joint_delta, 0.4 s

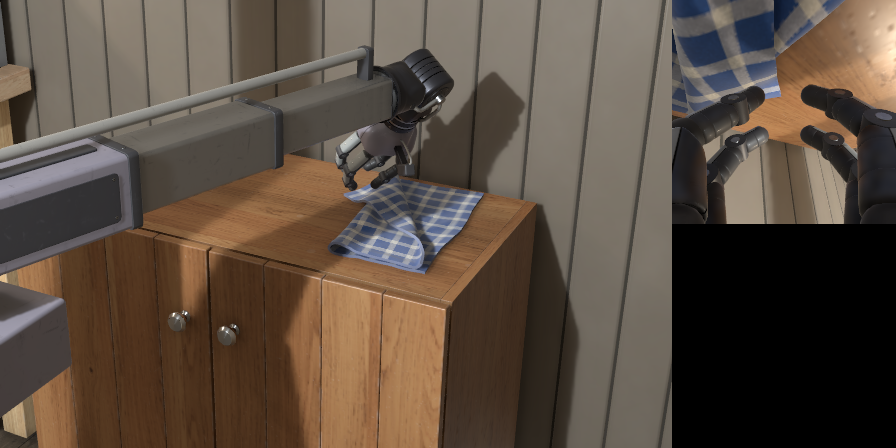R joints -72 212 205 35 -85 -161, 192 918 861, -52 26 -81, -58 -81 12, 27, tips 18 -22 147, 18 21 146, -18 21 146, -18 -21 146. Torso joints 732. Camera 922 -651 1568, -40 81 -42, 89 45 1

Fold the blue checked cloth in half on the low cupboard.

R476503503483538442500t500500500i500501500m500500500r500500500 T502
